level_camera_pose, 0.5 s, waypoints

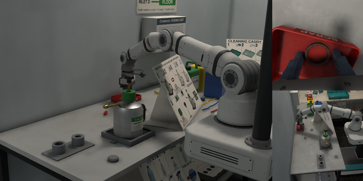R -34 531 1782, 0 100 0, -32 0 -95, 55. Base. Camera 1309, 1 26 97, 100 -2 0
R491633696500600500468500405055 B500500500

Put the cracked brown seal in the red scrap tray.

R496607689500600500468500405095
